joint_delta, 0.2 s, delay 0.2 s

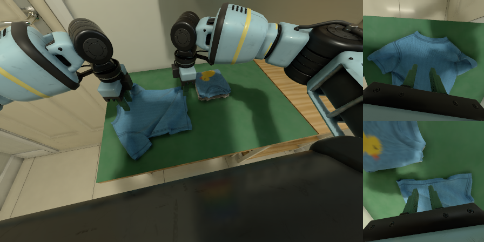R joints 124 23 -91 85 90 -89 -29, 572 -102 70, 0 0 -100, -100 0 0, 26. L joints 120 30 -82 97 87 -96 -33, 534 122 85, 1 0 -100, 98 -17 0, 32. Torso joints 304. Base. Camera 212 -14 430, 51 -11 -85, -20 -98 0

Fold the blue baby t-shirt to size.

R496542505664498496622500 L490537499668514497677500 B500500500
